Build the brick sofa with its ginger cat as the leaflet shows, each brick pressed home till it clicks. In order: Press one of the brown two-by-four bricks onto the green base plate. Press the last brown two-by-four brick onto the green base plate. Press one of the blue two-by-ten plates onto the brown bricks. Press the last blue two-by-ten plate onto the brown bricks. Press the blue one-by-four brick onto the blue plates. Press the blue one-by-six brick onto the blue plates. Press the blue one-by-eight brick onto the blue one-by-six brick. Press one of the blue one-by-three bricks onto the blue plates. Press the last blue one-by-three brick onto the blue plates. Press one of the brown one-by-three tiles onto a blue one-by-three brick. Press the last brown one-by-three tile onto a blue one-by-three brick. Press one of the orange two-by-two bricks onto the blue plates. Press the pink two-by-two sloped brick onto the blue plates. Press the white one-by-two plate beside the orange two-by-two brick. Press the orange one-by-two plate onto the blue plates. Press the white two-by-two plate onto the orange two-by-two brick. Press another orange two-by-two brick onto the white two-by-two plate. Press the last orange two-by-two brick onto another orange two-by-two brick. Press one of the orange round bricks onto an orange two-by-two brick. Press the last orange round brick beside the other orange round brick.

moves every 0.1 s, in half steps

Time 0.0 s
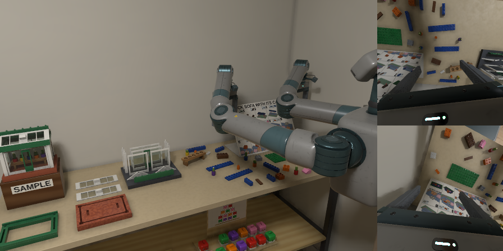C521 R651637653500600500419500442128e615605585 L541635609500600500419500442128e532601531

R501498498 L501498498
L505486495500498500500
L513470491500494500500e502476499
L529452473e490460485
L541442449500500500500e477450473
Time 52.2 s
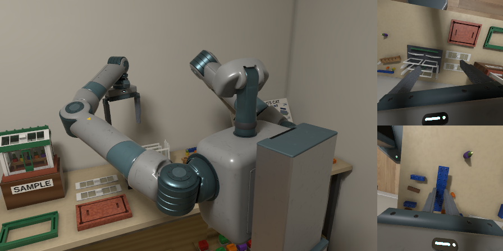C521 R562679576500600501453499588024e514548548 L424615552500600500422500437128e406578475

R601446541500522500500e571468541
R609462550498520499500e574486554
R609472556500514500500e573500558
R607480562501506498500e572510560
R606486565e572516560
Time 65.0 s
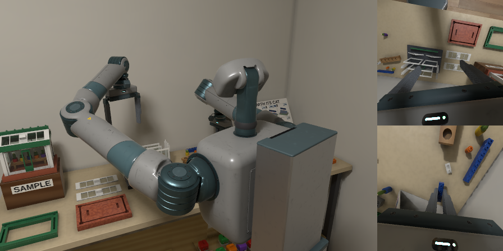C521 R539684645500600501438499578014e518580570 L424615552500600500422500437128e406578475

R491412414500512500500
R498414404498514499500e458426428
R523430403498516499500e472432438
R557446410496518499500e493440459
R589472430496518499500e514456487
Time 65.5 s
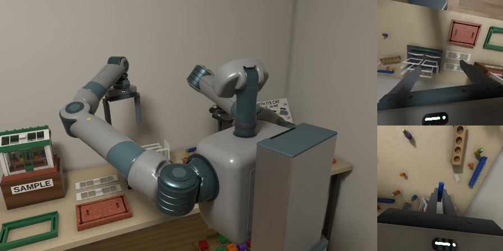C521 R542667625500600501447499585014e510562555 L423615552500600500422500437128e406578475

R610492448498516499500e535472516
R624512467498512499500e550486537
R627520478498510499500
R627524484498510499500
R627524490501510498500
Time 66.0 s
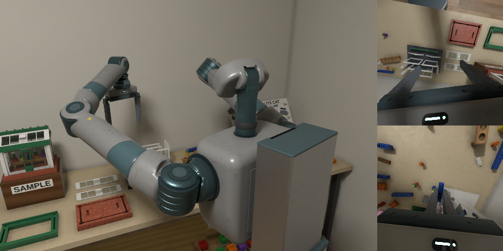C521 R566669618499600500455500589014e522558562 L424615552500600500422500437128e406578475

R628522495501510498500e577510559
R626520503501508498500e585512559
R626516511e591516559
R625514521501504498500e590524555
R617512527
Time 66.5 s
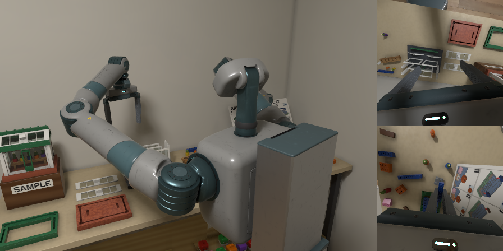C521 R597674619500600500461500592014e542560575 L424615552500600500422500437128e406578475

R605510532
R580512525
R555516518
R529518508
R512514503
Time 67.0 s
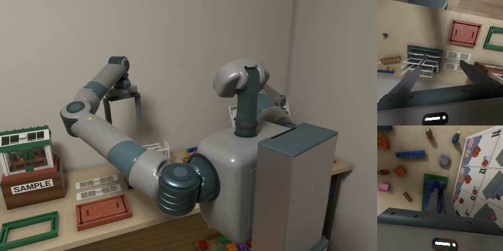C521 R614678625500600500462501592014e555566583 L424614552500600500422500437128e406578475

R502508499e507506504
Re506500502
R499500496
hold
R499498498
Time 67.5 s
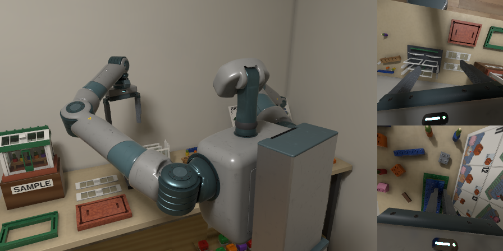C521 R615680625500600500462500592014e557566583 L424615552500600500422500437128e406578475

hold
hold
R498498499500502500500
R498500499
R498504499
R498506499
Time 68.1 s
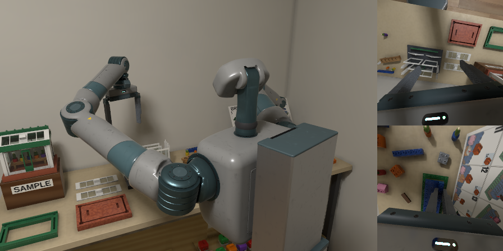C521 R614680625501600500462500593014e556566583 L424615552500600500422500437128e406578475

R501506498
R501506498
R501504498502500501500
hold
hold
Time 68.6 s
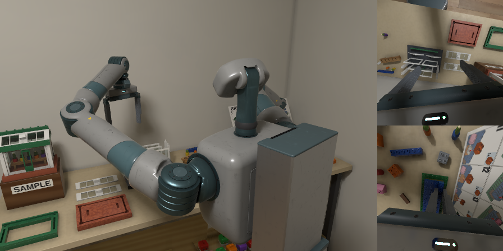C521 R614682626500600500462500593014e557567584 L424615552500600500422500437128e406578475

hold
hold
R499498496
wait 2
R499500496
R499504496
R499510496
R499514496
R499518496
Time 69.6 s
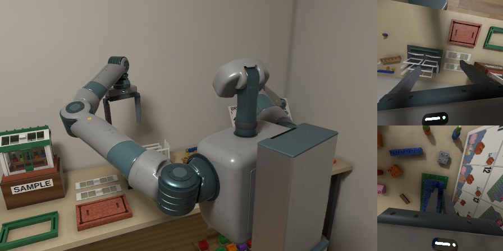C521 R614683626501600501462499593014e557568584 L424614552500600500422500437128e406578475

R499516496
hold
R499506496
R499500496
R499498496
hold
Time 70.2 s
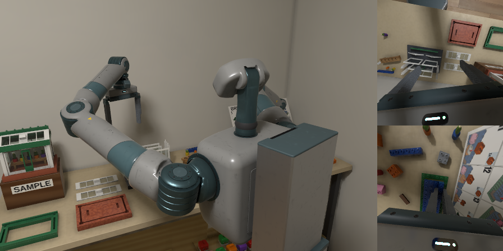C521 R614683626500600501462499593014e557568584 L424615552500600500422500437128e406578475

hold
hold
hold
R499498496498500499514
R499498496498500499509
hold
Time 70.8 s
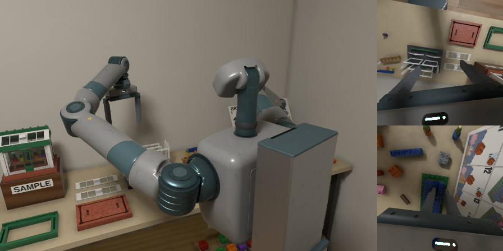C521 R614683625500600500462500593027e556568584 L424614552500600500422500437128e406578475

R501496498
R501492498
R501476498
R499458496502498501500
R497444482502486501500e493460481
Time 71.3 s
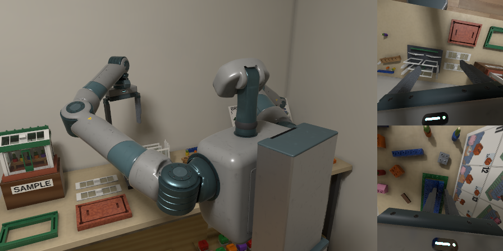C521 R614680625500600500462500593023e555566583 L424615552500600500422500437128e406578475

R492442469500472500500e494448476
R489452457500462500500
R488464453500458500512
R488476453500456500500
R488480455498456499500
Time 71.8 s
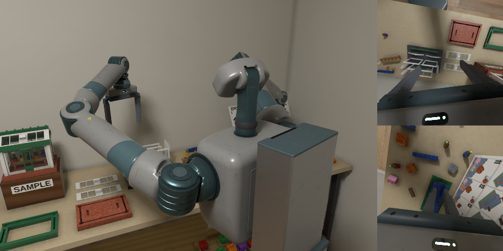C521 R612670617500600501438499579023e555554577 L424615552500600500422500437128e406578475

R488484455498456499500
R487488457498456499500e505464476
R487490459500458500500
R488494463500458500500
R487498465500458500500
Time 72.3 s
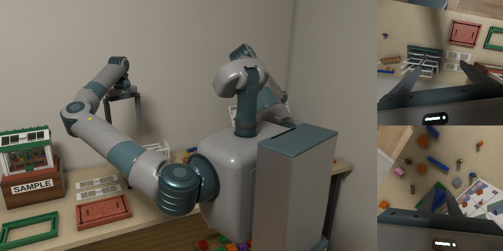C521 R609668608500600501416500554035e557544571 L424614552500600500422500437128e406578475

R486502467500456500500
R486504469500456500500
R487506471500456500500
R487508471500458500500e522480490
R487510471498458499500e526482491
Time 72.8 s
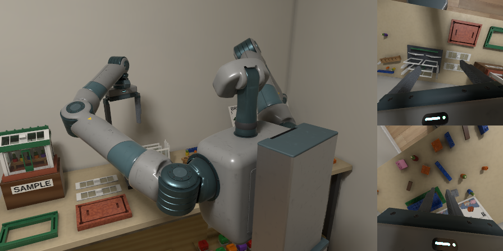C521 R606669602500600501402500522035e561539567 L424615552500600500422500437128e406578475

R490512470500458500500e527484493
R490512470500456500500e524486494
R490512470500456500500e528488496
R489514472500456500500e533490495
R491516473500456500500e535492495
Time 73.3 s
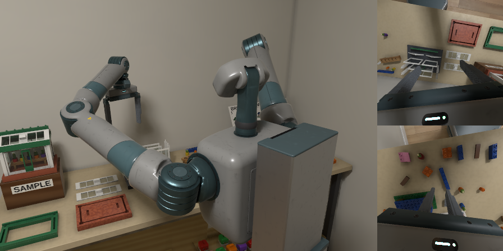C521 R604673596500600500401500487035e569534565 L424615552500600500422500437128e406578475

R491516473500458500500e536494498
R493516473500458500500
R491518473500458500500
R493518473500458500500
R493518475500462500500
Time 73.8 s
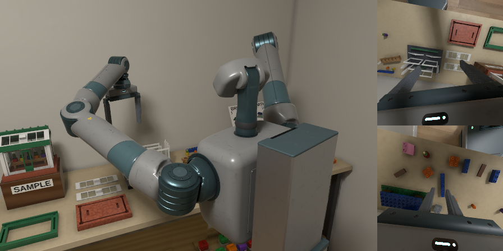C521 R602677590500600500411500455035e578532564 L424615552500600500422500437128e406578475

R495520480500472500500
R496524484500480500500
R499522489
R500518494
hold
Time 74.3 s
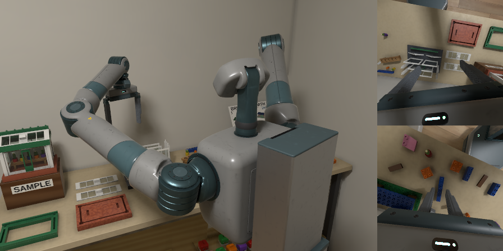C521 R602683587500600500418500442035e585534566 L424615552500600500422500437128e406578475

hold
R499498498
hold
hold
R501498498
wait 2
R501512498
R500524500
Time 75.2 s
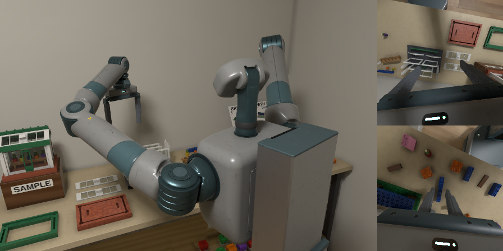C521 R602683587500600500418500443035e586535567 L424615552500600500422500437128e406578475

R500532500
R500528500
R499520498
R499514498
R499506498
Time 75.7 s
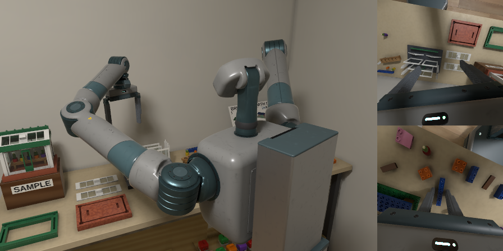C521 R602690588500600500418500443035e589540571 L424615552500600500422500437128e406578475

hold
hold
R501498498500500500465
hold
hold
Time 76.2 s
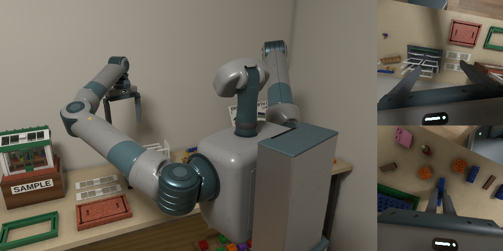C521 R602691588500600500418500443014e590540571 L424615552500600500422500437128e406578475

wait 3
R501478498
R502456501502498501500
R507430512500486500500
R516418523500474500500e421464471
R523418538501464498500e417474476
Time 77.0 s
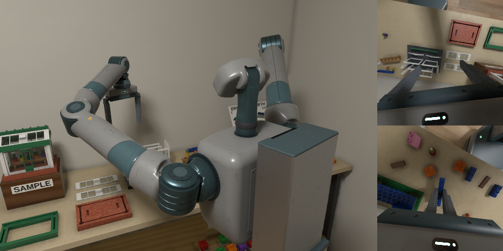C521 R602682589499600500421500439014e583534566 L424614552500600500422500437128e406578475

R525426544501460498500e431488487
R528438547500458500500e445500495
R533446545500458500500e455508504
R534456543500458500500e470514510
R536464543500458500500e482516513
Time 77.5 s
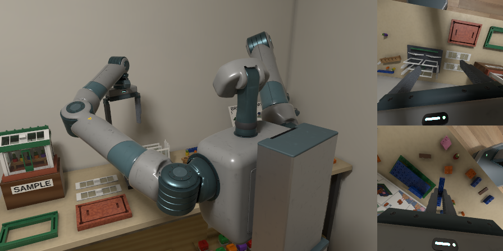C521 R609667601500600500447499415014e571533564 L424614552500600500422500437128e406578475

R536474543500458500500e493522519
R538482542500458500500e502524521
R540488541502458501500e517522521
R542494541502456499500e522526525
R544500542502456499500e523530527
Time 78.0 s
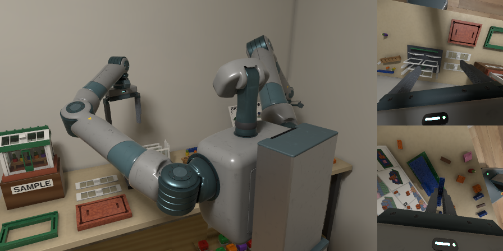C521 R618663611500600499478499402014e574537568 L424615552500600500422500437128e406578475

R542502543500458500500e527532529
R539508546500458500500
R536512550502458501500
R535516552502458501500
R533518553502458501500
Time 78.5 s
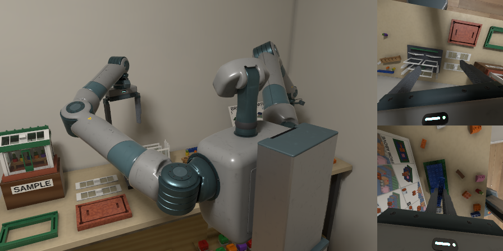C521 R627666622499600499512499401014e583544574 L424615552500600500422500437128e406578475

R531522552502460499500e533548530
R526524547502464499500e520552531
R521528537502472499500e515550529
R514530525502482501500
R507524512502490501500
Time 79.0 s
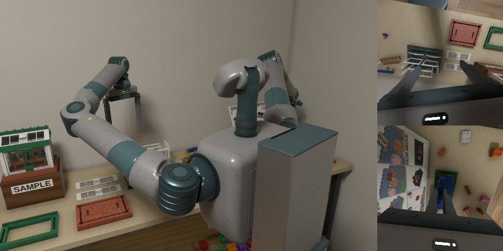C521 R633672632500600499537499407014e588554580 L424615552500600500422500437128e406578475

R503516503
R501506498
R499502496
hold
hold
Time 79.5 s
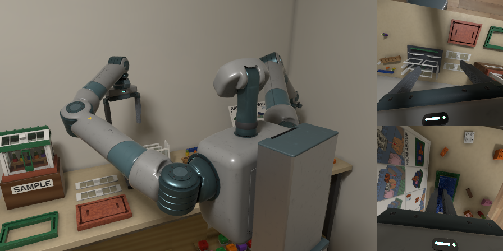C521 R633675633500600500538500408014e590556581 L424615552500600500422500437128e406578475

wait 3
R501498498
R502504499
R502520499
R502534499
R501532496
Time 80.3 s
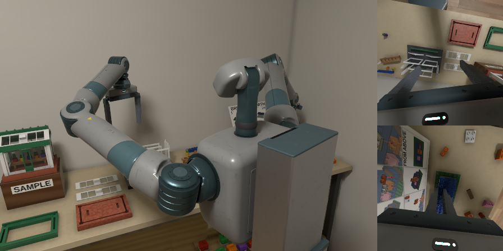C521 R633678633500600500538500408014e590558582 L424615552500600500422500437128e406578475

R501520498
R497506497
R493502494
R493500494
R497502497
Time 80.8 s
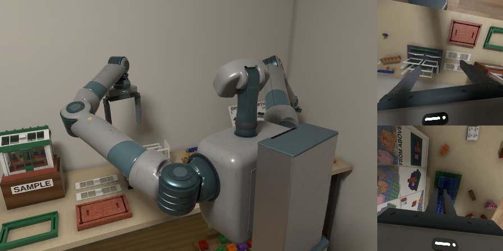C521 R633681633500600500538500408014e590559583 L424615552500600500422500437128e406578475

hold
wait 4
R499504498
R499508498
R501512498
R501516496
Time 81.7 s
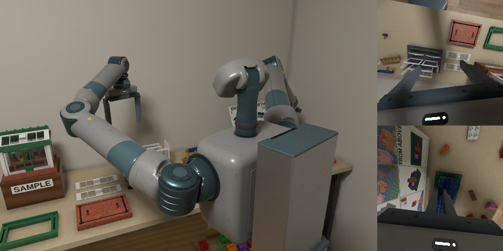C521 R633682633500600500538500408014e590560583 L424614552500600500422500437128e406578475

R501522496
R501524496
hold
hold
R501510496
R501500496
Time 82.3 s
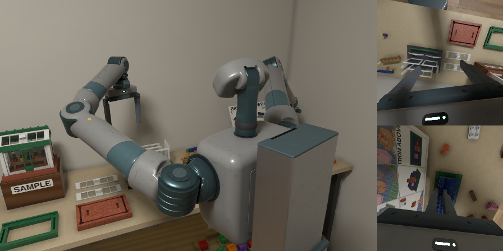C521 R633683633500600500538500408014e590561583 L424615552500600500422500437128e406578475

R501498496
hold
hold
hold
hold
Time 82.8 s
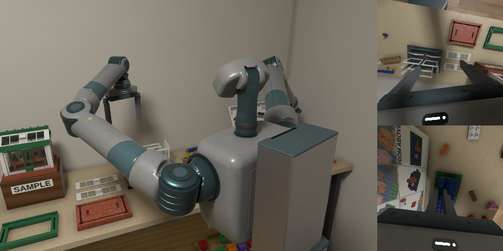C521 R633683633500600500538500408014e590560583 L424614552500600500422500437128e406578475

R499498498500500500515
R499498498500500500509
hold
hold
R499492498
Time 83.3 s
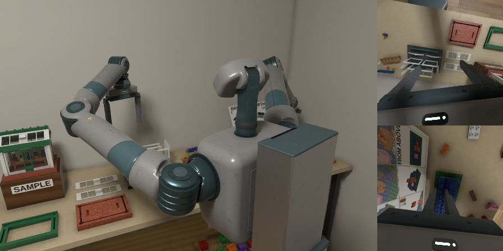C521 R633683633500600500538500408023e590560583 L424614552500600500422500437128e406578475

R499476498
R493458496
R461448491500494500500e469464483
R424446483500486500500e446452476
R394450478500480500500e427448473
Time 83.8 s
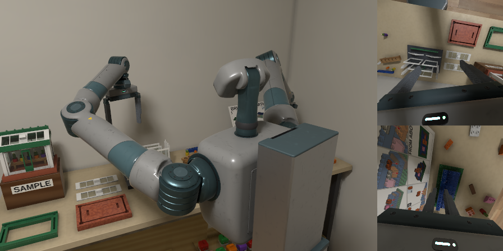C521 R624674631500600500543500410023e585553580 L424614552500600500422500437128e406578475

R383456473498480499532e417452470
R382462471498484499500
R383464465499488502500
R382464460499494502500
R384464455
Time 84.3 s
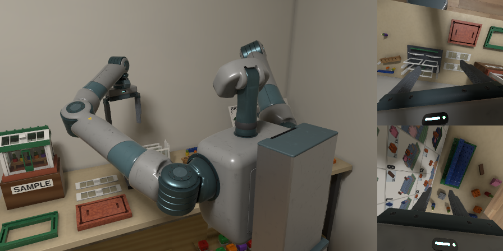C521 R598666624500600500552500414055e567542571 L424615552500600500422500437128e406578475

R385464453
R382468454500504500500e410472452
R381476464500506500500e407486455
R377484478498506501500e388512462
R375494494498506501500e385532472
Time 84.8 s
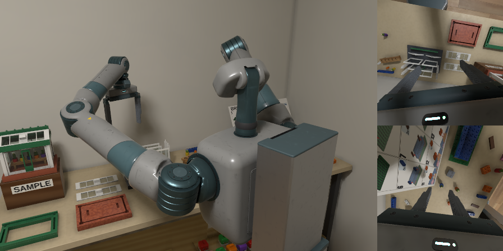C521 R574660617500600500549500413055e545536560 L424614552500600500422500437128e406578475

R374504510499506502500e382550477
R377512523499506502500e388566485
R382518533e390584492
R384524544500504500500
R388528549500504500500
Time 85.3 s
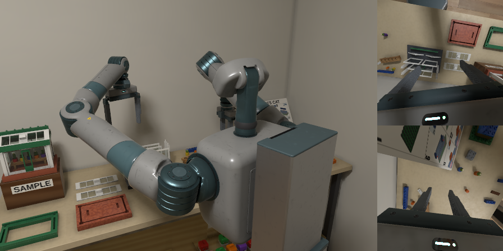C521 R543664624501600499545499411055e520550555 L424615552500600500422500437128e406578475

R391532554501504502500e441592510
R394534557501504502500
R394536557501504502500
R396538558502504501500
R404540554502504501500
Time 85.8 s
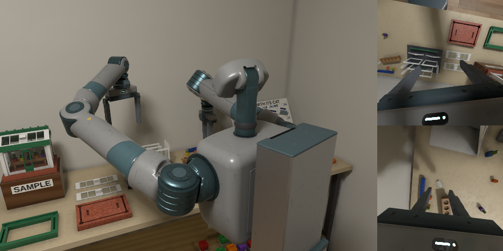C521 R519673637501600499542499409055e510570558 L424615552500600500422500437128e406578475

R415544549502504501500e487598530
R440544535
R463546521
R485534510
R496522505
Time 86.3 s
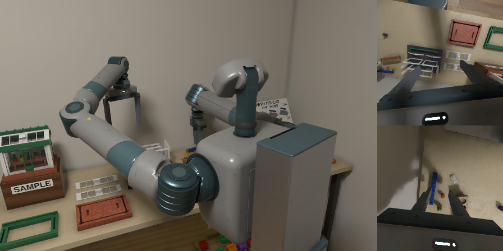C521 R508682643501600499541499409055e508585563 L424615552500600500422500437128e406578475

hold
R502502499
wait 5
R502498499
hold
hold
R496502505499502502500
